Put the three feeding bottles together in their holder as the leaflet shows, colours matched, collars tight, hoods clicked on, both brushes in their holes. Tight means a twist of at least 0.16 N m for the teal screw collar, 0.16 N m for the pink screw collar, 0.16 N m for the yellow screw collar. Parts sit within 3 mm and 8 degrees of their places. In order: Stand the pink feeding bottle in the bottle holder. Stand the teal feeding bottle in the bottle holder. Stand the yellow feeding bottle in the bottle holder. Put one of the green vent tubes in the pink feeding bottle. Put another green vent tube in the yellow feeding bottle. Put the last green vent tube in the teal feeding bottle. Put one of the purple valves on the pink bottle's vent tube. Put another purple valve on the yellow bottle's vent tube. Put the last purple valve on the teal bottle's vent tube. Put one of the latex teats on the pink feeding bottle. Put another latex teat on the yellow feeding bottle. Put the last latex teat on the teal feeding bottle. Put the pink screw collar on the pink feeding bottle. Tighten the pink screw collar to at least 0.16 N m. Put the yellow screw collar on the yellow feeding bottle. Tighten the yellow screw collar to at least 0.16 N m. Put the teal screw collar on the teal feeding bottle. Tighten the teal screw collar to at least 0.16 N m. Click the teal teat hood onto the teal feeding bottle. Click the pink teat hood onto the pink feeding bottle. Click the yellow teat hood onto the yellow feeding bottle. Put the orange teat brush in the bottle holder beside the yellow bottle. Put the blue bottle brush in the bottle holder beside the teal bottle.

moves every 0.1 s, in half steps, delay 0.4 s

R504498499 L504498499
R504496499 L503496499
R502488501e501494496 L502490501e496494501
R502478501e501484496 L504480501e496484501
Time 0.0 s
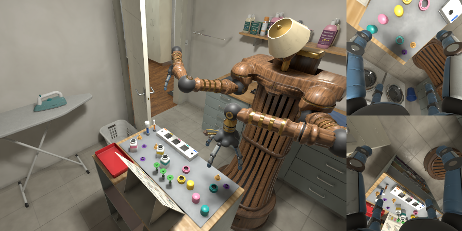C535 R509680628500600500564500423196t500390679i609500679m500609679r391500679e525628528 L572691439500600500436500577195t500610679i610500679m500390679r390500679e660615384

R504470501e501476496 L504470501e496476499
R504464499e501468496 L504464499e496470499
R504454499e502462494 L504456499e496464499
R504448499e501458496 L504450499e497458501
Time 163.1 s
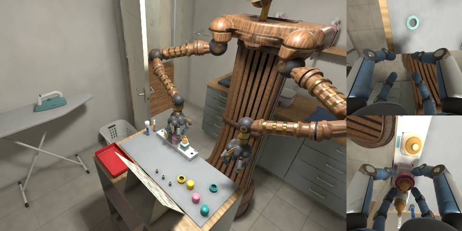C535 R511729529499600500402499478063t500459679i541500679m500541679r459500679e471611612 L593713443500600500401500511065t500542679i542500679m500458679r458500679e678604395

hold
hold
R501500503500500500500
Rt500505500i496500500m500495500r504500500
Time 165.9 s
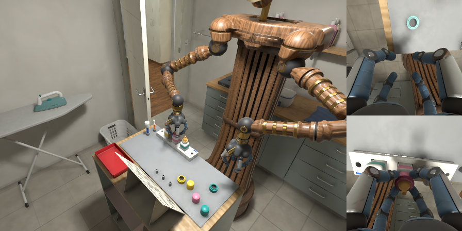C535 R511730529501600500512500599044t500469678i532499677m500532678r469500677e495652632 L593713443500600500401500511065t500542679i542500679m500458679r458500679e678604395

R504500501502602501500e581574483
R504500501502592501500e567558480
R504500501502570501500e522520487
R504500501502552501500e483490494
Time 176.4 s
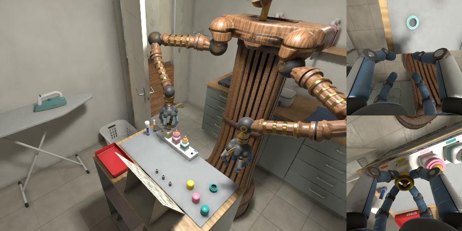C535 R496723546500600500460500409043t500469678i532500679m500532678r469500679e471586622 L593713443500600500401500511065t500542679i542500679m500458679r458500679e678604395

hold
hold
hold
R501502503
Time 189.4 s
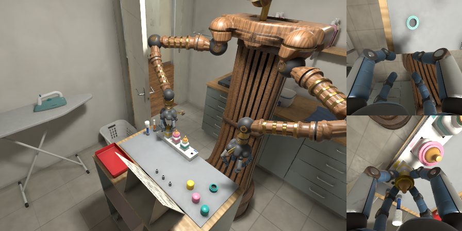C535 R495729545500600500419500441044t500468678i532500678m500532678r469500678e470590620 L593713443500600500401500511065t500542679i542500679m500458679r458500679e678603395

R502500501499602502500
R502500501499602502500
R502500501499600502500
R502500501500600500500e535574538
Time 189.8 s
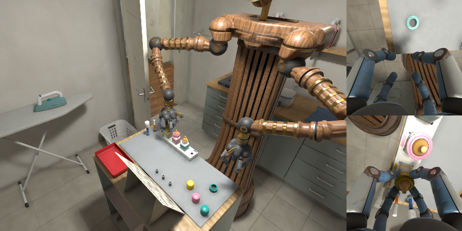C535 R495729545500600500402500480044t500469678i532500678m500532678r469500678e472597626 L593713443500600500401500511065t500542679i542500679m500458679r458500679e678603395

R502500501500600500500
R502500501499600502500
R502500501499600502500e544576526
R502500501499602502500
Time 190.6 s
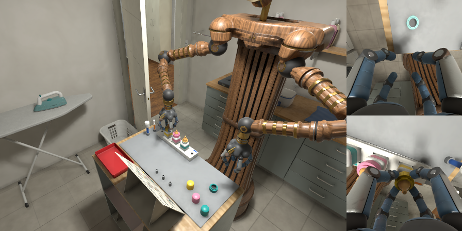C535 R495729545501600500479501598044t500469678i532500678m500532678r469500678e488629645 L593713443500600500401500511065t500542679i542500679m500458679r458500679e678604395

R504500501501600503500
R502500501502600501500e562576488
R502500501502590501500e540550489
R502500501501572503500i479499490e513520492
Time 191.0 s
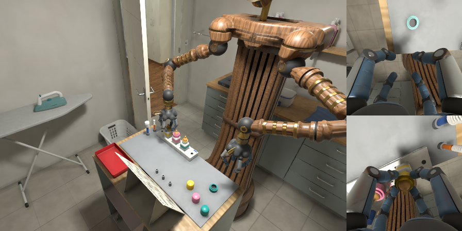C535 R495730545501600499555500584044t500469678i532500678m500532678r469500678e500645649 L593713443500600500401500511065t500542679i542500679m500458679r458500679e678604395

R502500501501554503500e498502495
R502500501500544500500e489492496
R501500503500540500500
R501498503500538500500e508512495
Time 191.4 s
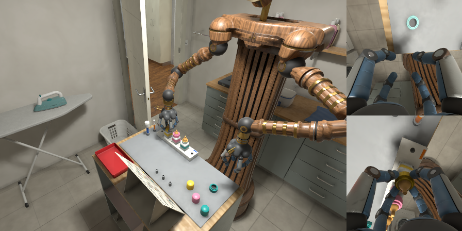C535 R495730545501600499597500524044t500469678i532500678m500532678r469500678e513660649 L593713443500600500401500511065t500542679i542500679m500458679r458500679e677604395

R501500503500538500500e493498495
R502500501500538500500
R502500501500538500500e496500494
R501500503502538501500e486488497
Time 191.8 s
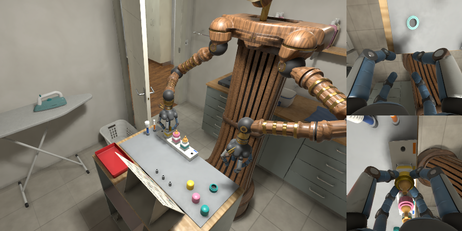C535 R495730545500600500599500486044t500469678i532500678m500532678r469500678e513661648 L593713443500600500401500511065t500542679i542500679m500458679r458500679e677604395

R501500503502538501500
R501500503500540500500i479501490m497481491r518497491e496498499
R501498503500534500500e487488502
R501498503500498500500i479504490m494481491r518494491e499502496
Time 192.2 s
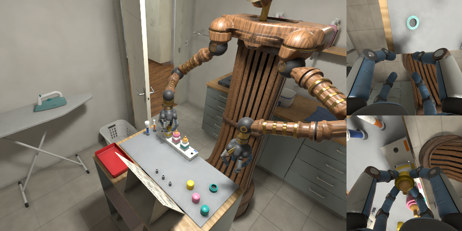C535 R495730545500600499591500458044t500469678i533499678m501532678r469501678e513661648 L593713443500600500401500511065t500542679i542500679m500458679r458500679e677604395

Ri478507490m492481491r517492492
hold
hold
Rr518492491
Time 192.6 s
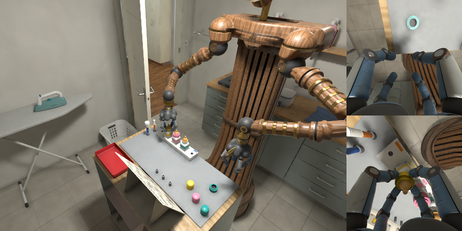C535 R495730545500600500576500435044t500468678i533496678m505532677r470504677e511659648 L593713443500600500401500511065t500542679i542500679m500458679r458500679e677604395

Rt500512495i481504491m496482492r517496492
Rt500505498i491502497m497492497r508497497 L491512497
Rt500499500i500500501m500501500r500501500 L476532491
Ri501500500r499500500 L460548488
R502498501t500499500i502500500m500501500r499500500 L450558484
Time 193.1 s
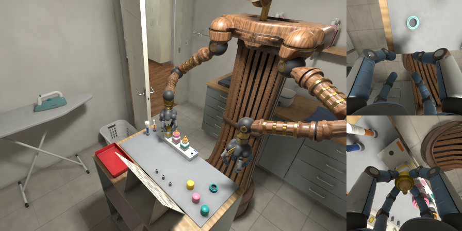C535 R495730545500600500580500440044t500468678i533498678m502532678r469502678e512660648 L593713443500600500401500511065t500542679i542500679m500458679r458500679e677604395

R502478501500492500500t500498499i502500499m500501499r498499499 L447564483
R499448502500478500500t500496499i504501499m499503499r497499499 L445566480
R488426510500470500500t500494500i506502500m498507500r492498500 L447564481
R471416521500468500500m498506501 L447564483
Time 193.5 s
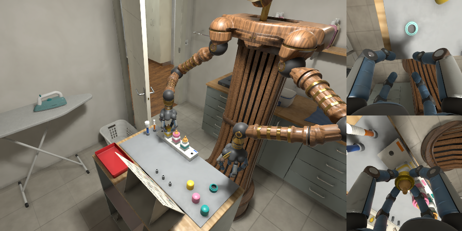C535 R495730545500600500580500440048t500466678i534497679m503534678r467503679e512660648 L587721440500600500401500511065t500542679i542500679m500458679r458500679e672608395

R449430535500470500500t500497501 L455556484
R429456544500470500500t500498501m499502501r498499501e480444531 L464546487
R417480553498468499500e491450535 L477526492
R413492558498468499500e493450531 L492508497
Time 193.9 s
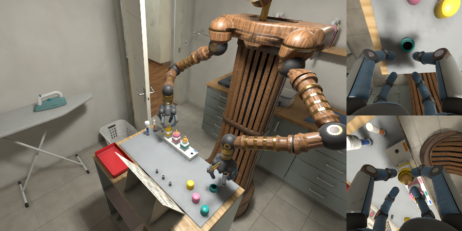C535 R493718546499600500589500455057t500461678i539499678m502538678r463502678e507654649 L574736436501600501401501511065t500542679i542500679m500458679r458500679e660618397

R411498557500470500500i500501500e493454525
R414500556500470500500e491458518
R414502556499470502500e492462516
R412504555499468502500e491466512
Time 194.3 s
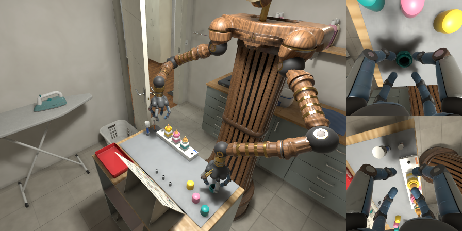C535 R476710556500600499597500478062t500459679i541499678m500541679r459500679e503641657 L567745433501600500401501511065t500542679i542500679m500458679r458500679e652625399

R413506558501468503500e490472505
R413508558501470503500
R425508549499470502500
R441506538499470502500
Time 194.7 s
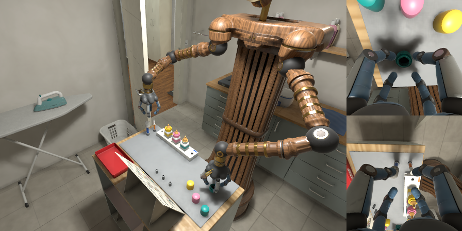C535 R454710570501600499600499505062t500459679i541500678m500541679r459500679e501629663 L567745433500600500401500511065t500542679i542500679m500458679r458500679e652625399

R467504522501478503500
R491500507
hold
R504496499499500502500
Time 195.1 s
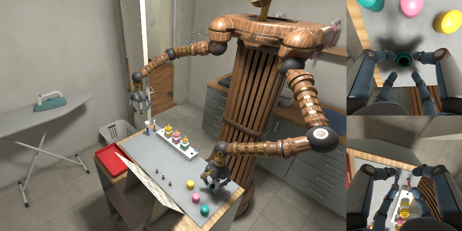C535 R438713580501600499597499526062t500459679i541500678m500541679r459500679e499625664 L567745433500600500401500511065t500542679i542500679m500458679r458500679e652625399

hold
hold
hold
hold
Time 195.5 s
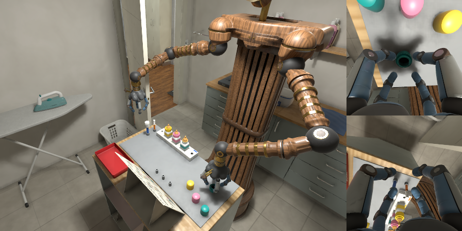C535 R435713582500600500595500532062t500459679i541500678m500541679r459500679e498623663 L567745433500600500401500511065t500542679i542500679m500458679r458500679e653625399

R504498499 L503500497
hold
L504498499
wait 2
L502518501
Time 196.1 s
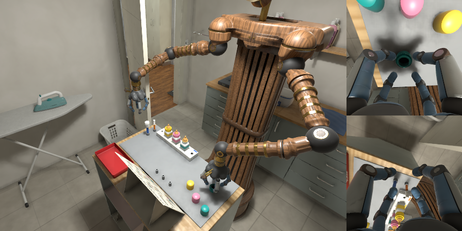C535 R435713582500600500595500532062t500459679i541500678m500541679r459500679e499623664 L567745433500600500401500511065t500542679i542500679m500458679r458500679e653625399

L500536500
L502538501
L503530499
L503518499
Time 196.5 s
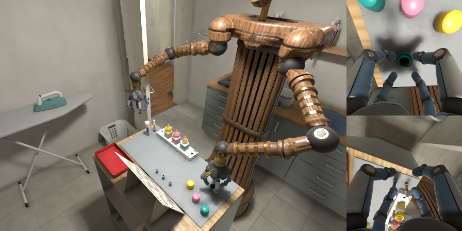C535 R435713582500600500595500532062t500459679i541500678m500541679r459500679e499623664 L567745433500600500401500511065t500542679i542500679m500458679r458500679e652626400

hold
hold
hold
Lt500498500i498500500m500502500r502500500
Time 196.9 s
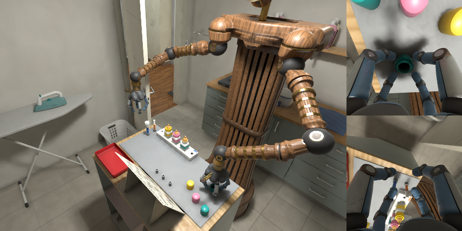C535 R435713582500600500595500532062t500459679i541500678m500541679r459500679e499623664 L567753433500600500401500511065t500542679i542500679m500458679r458500679e651629401

Lt500492500i492500500m500508500r508500500
Lt500488500i489500500m500512500r511500500
Lt500488500i488500500m500512500r512500500
Lt500498499i496500499m500504499r504500499
Lt500495497i491500496m500510495r509500496
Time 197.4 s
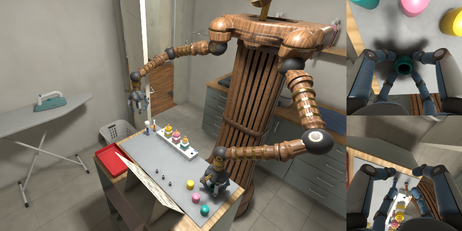C535 R435713582500600500595500532062t500459679i541500678m500541679r459500679e499623664 L567754433500600500401500511063t500541679i541500679m500459679r458500679e651630401

Lt500489493i483500491m500518490r517500491
Lt500485493i480500490m500521490r521499490
L501494503500498500500
L498472510500484500500t500487494r519499491
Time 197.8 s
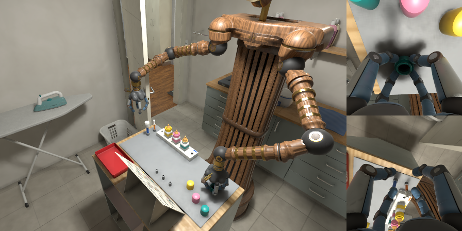C535 R435713582500600500595500532062t500459679i541500678m500541679r459500679e499623664 L567753433500600500401500511046t500532679i533500679m500467680r467500680e651630401

L492448521500470500500
L484432537500464500500
L476426553500464500500e484504503
L472424560500464500500
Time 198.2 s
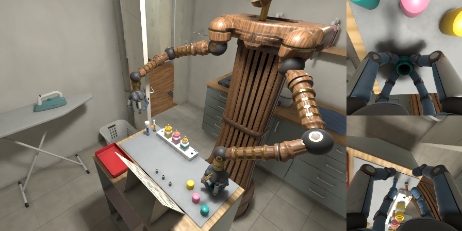C535 R435713582500600500595500532062t500459679i541500678m500541679r459500679e499623664 L567753433500600500401500510043t500531678i531500678m500468678r468501678e651630401

L469426561500464500500
L469426561501462498500
L471426562501462498500
L469432568500464500500
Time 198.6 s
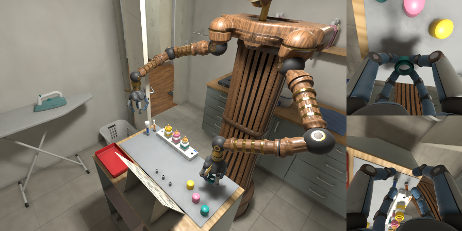C535 R435713582500600500595500532062t500459679i541500678m500541679r459500679e499623664 L563739441500600500401500485043t500531678i531500678m500468678r468501678e651629401

L465438572500464500500
L462450580500464500500
L460464586500464500500
L457480589501464498500
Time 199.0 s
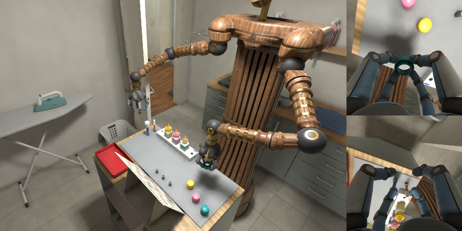C535 R435713582500600500595500532062t500459679i541500678m500541679r459500679e498623664 L556723454500600500410500457043t500531678i531500678m500468678r468501678e643629402

L456490591502464501500
L456496592502464501500e424540557
R504496499 L458498591500464500500e424538562
L458502591499464502500
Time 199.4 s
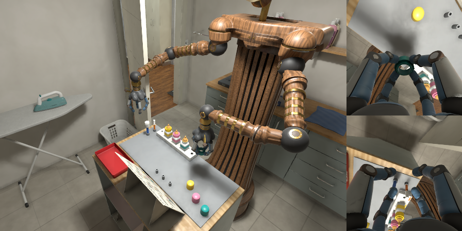C535 R435713582500600500595500532062t500459679i541500678m500541679r459500679e498623664 L545711474500600499428499431043t500531678i531500678m500468678r468501678e624634410

L459508589499464502500
L461520584499464502500
L465534572501464503500
L481544542501464503500
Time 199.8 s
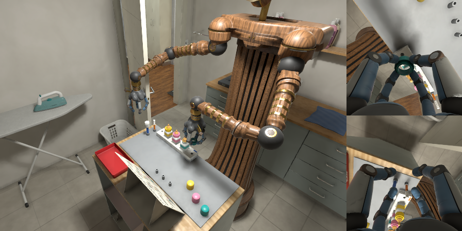C535 R435713582500600500595500532062t500459679i541500678m500541679r459500679e498623663 L535710494501600500450500413043t500531678i531500678m500468678r468500678e607642423

L496548511501468503500
L504536499501480503500
L505518498
hold
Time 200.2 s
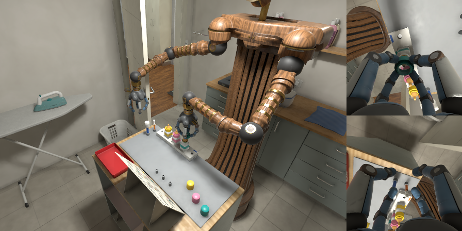C535 R435713582500600500595500532062t500459679i541500678m500541679r459500679e498623663 L527715510501600500473500404043t500531678i531500678m500468678r468500678e597647434

hold
hold
L503500499
L504502499
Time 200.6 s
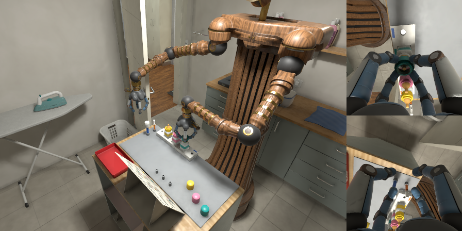C535 R435713582500600500595500532062t500459679i541500678m500541679r459500679e498623664 L526723512500600500489500401043t500531678i531500678m500468678r468500678e599653437

L506504500
L504506499
L503504499
L503504499i482501491r520500490
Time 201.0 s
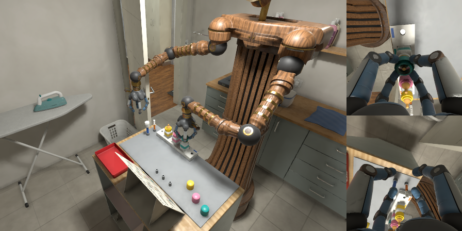C535 R435713582500600500595500532062t500459679i541500678m500541679r459500679e498623663 L526723512500600500489500401043t500531678i531500678m500468678r468500678e599653437

L503504499
L502504501
L504504501
L502506501
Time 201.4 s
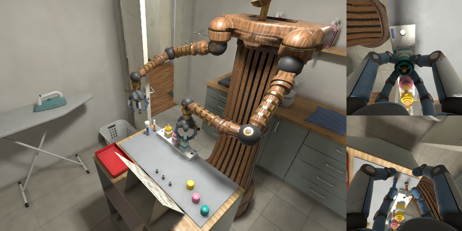C535 R435713582500600500595500532062t500459679i541500678m500541679r459500679e498623664 L526725512500600500489500401043t500531678i531500678m500468678r468500678e599653437

L502506501
L502504501
L502504501
L503506499
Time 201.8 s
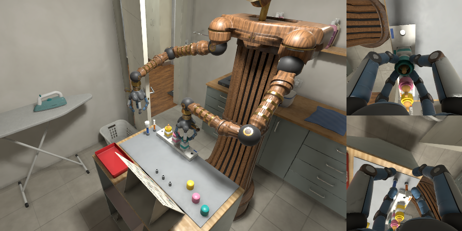C535 R435713582500600500595500532062t500459679i541500678m500541679r459500679e498623664 L526726512500600500489500401043t500531678i531500678m500468678r468500678e600654438

L504508499
L504498501
hold
L503500499
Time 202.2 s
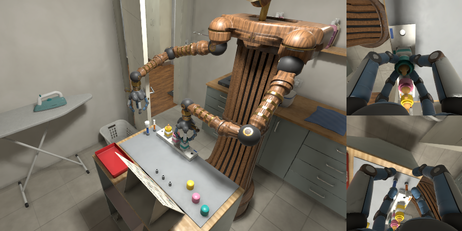C535 R435713582500600500595500532062t500459679i541500678m500541679r459500679e498623663 L526728512500600500489500401043t500531678i531500678m500468678r468500678e600654438

hold
hold
hold
L502498501500504500500
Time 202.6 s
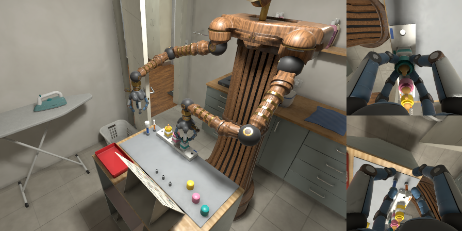C535 R435713582500600500595500532062t500459679i541500678m500541679r459500679e498623663 L526728512500600500489500401043t500531678i531500677m500468678r468500678e600654438

L502500501500526500500
L503502499500550500500
L504502499500562500500
L504500501500564500500
L503500499500562500500
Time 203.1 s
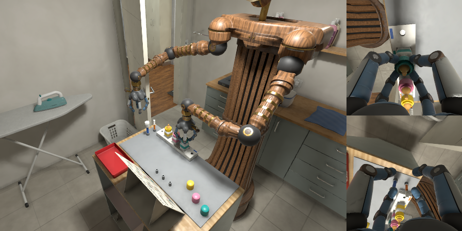C535 R435713582500600500595500532062t500459679i541500678m500541679r459500679e498623664 L526728512500600500488500401043t500531678i531500677m500468678r468500678e599654438

L503500499500562500500
L503500499502562501500
L503502499502562501500
L503500499500562500500i482501492r520501490
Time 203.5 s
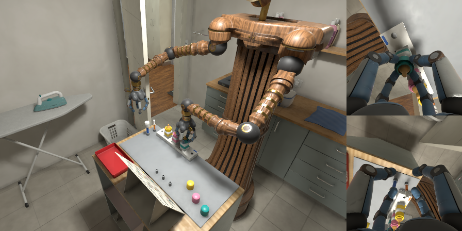C535 R435713582500600500595500532062t500459679i541500678m500541679r459500679e498623663 L526728512500600499442500419043t500531678i531500677m500468678r468501678e595646435

L502500501500562500500
L502502501500562500500
L503502499500564500500
L503500499500564500500
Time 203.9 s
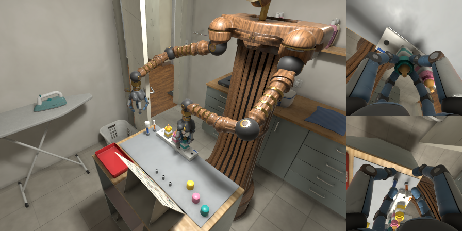C535 R435713582500600500595500532062t500459679i541500678m500541679r459500679e498623663 L526728512500600500413500450043t500531678i531500677m500468678r468501678e592640433

L503500499500562500500
L502502501500562500500
L502502501500562500500
L503500499502562501500
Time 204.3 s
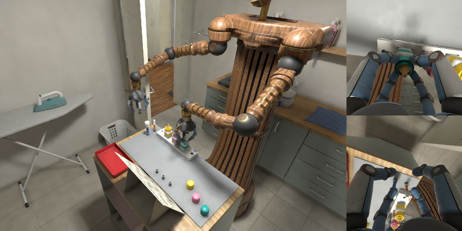C535 R435713582500600500595500532062t500459679i541500678m500541679r459500679e498623663 L526728512500600500400500503043t500531678i531500677m499468678r468501678e587631432

L503500499502562501500
L503502499500562500500
L502500501500562500500
L502500501500562500500
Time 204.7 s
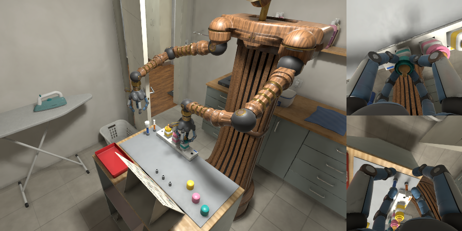C535 R435713582500600500595500532062t500459679i541500678m500541679r459500679e498623663 L526728512500600499410501544043t500531678i531500677m500468678r468501678e584626432

L503502499499562502500
L503500499500562500500
L503500499500562500500
L502502501500562500500
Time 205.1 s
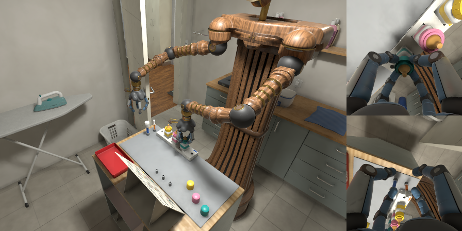C535 R435713582500600500595500532062t500459679i541500678m500541679r459500679e498623663 L526728512500600500441500581043t500531678i531500677m499468678r468501678e582620432

L502502501500564500500
L503500499500564500500
L503500499500562500500
L503502499500562500500
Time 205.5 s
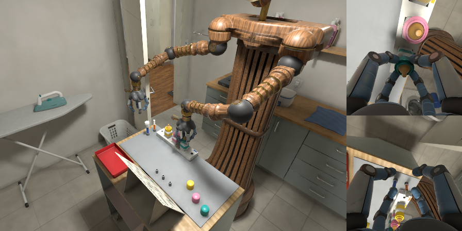C535 R435713582500600500595500532062t500459679i541500678m500541679r459500679e498623664 L526729512500600500492500600043t500531678i531500677m499468678r468501678e578613434

L502500501500562500500
L503500499500562500500i483502493r520500491
L503502499500562500500
L503502499500562500500
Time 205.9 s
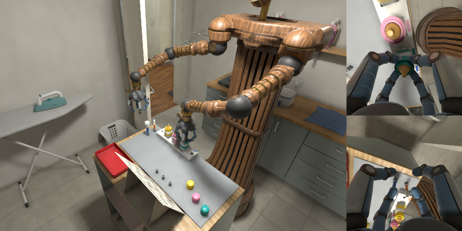C535 R435713582500600500595500532062t500459679i541500678m500541679r459500679e498623663 L526729512500600500540500592043t500531678i531500677m499468678r468501678e576609435

L503500499500562500500
L502500501500562500500
L502502501500562500500
L503502499500564500500
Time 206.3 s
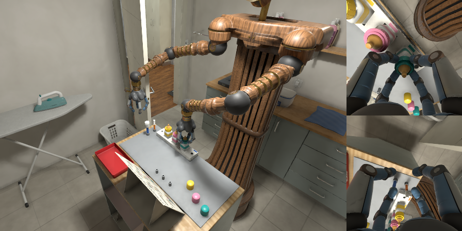C535 R435713582500600500595500532062t500459679i541500678m500541679r459500679e498623664 L526729512500600500574500567043t500532678i531501678m499469678r468501678e574605436

L503500499500564500500
L503500499500562500500
L502502501499562502500
L502502501499562502500
